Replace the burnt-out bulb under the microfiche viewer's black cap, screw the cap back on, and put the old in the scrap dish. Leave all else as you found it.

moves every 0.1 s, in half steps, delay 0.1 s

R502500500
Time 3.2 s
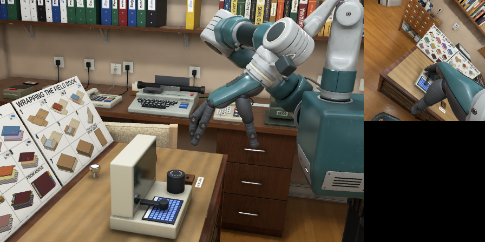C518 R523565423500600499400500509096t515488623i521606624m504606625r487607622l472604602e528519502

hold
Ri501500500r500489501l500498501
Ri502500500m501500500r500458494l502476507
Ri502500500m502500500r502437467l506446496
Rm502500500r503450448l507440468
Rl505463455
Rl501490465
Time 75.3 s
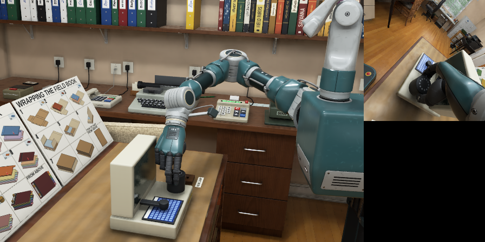C518 R499617488500600500469500405042t514517624i524575626m506574625r490540563l479539557e548552578

R503498497500566500500t504531492i498483497m500485496r500500497
R503500497500566500500t504524494i499486497m500488497l501501498e508480498
R505500497502570500500t504518497i499490498m500491498r500500497l500500498e497516505
R505500497502576500500t503513498i499492499m500494499l500500498e484532501
R505500497502582500500t504510499i499494499m500495499r499501497l500500498
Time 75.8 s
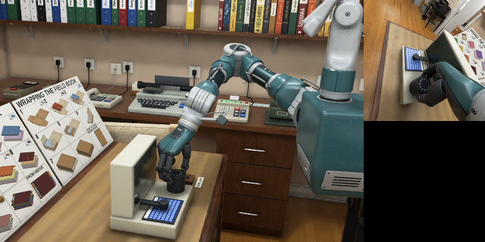C518 R499617489500600500418500442044t514517625i524576626m506574625r491540559l479540554e548550578

R505500497502590500500t503507499i499495499m500496499l500501498
R505502497502596500500t503506499
R505502497502598500500t503509499i499494499r500502500l500501500e431482427
R505502497502600500500t504514498i499491499m500493498r500501500
R505500497502600500500t504520496i499488498m500490497e434488412
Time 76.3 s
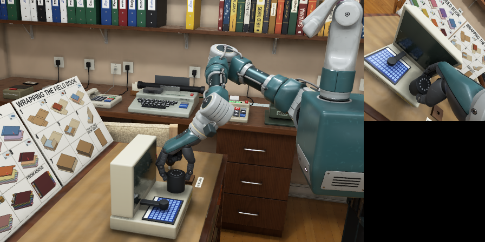C518 R499617489500600499403500526044t514516624i523576625m506574625r490542558l478541552e533547563

R505502497502600500500t504522496i499487498r500501499l500500499
R505502497502600498500i499488498e456476411
R505502497502596498500t502514498i499492499m500494499e473450412
R504502499502586498500t500503500i500498500m500499500r500499500l500500501e487444423
R504500499502568498500t500499500i500501500m500501500r500499501e492466446
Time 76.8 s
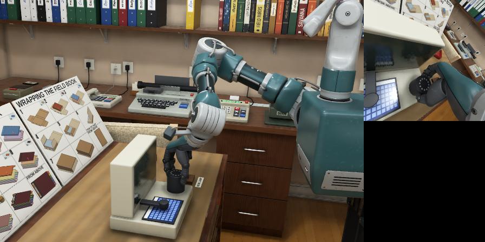C518 R500617489499600500457500591044t515516624i524576626m506574625r490543557l478541551e523538541

R504500499502538498500t500499500i500502500m500502500
Rt500498500i500502500m500502500
Rt500498500i500502500m500502500
Rt501494500i500506500m500507500r500500502l501500501
Rt501494500i500507500m500508500r500498503l501499504
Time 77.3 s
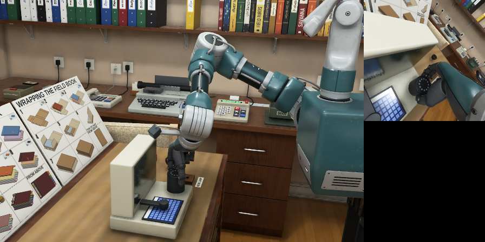C518 R500617489500600500473500596053t514512624i524580626m506579625r490542558l478541553e522537538

Rt501496500i500505500r500497504l500500503
Rt500499500r500498504l500498504
R502500498500492500500r500500502
R502500498500466500500t500501500r500500502l501499503
R502498498500438500500r500500502
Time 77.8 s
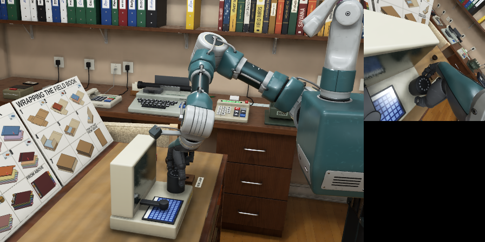C518 R500617489500600500463500593062t515508624i524585626m506585625r490540563l478539558e523537539

R502498498500416502500e527488547
R500498498500406502500r500501502l500500501
R501498496500402500500e543498577
R501498496500402500500
R501498496498400500500e559518594
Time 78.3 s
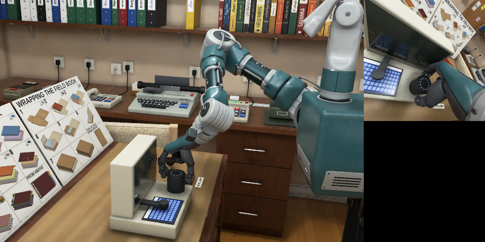C518 R499617489500600501406500534061t515509624i524585626m506585625r490540566l479539560e533536556

R500500498498400500500
R500498498498402500500e567524584
R500498498498406500500
R499498496498418502500e548504541
R499500496498428500500
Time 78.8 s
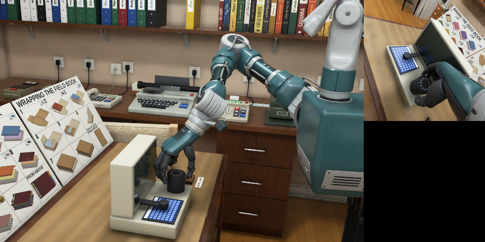C518 R499617489500600501414501450061t515509624i524585626m506585625r490540566l479539560e548540573

R499498496498434500500
R498498498498438500500e512520518
R498498498498440502500e501554522
R498500498500440500500t500502500i500498500m500498500e491576523
R500500500500436500500t500508500i500493500m500492500
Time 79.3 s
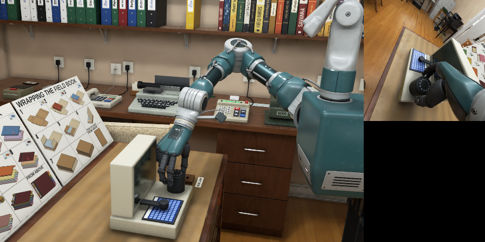C518 R499617488500600501455501411061t515509624i524585626m506584625r490540566l479539560e549548578

R502500498500436500500t500501500i500497500m501496500
R501498496500456500500t500510499i499496499m500496499r500500499l500500499
Rt500501500i500498500m500499500r499500500l501500500
Rt500504500i500495500m500496501
R503500497500504502500t500498500i500495500m500496501r500500501
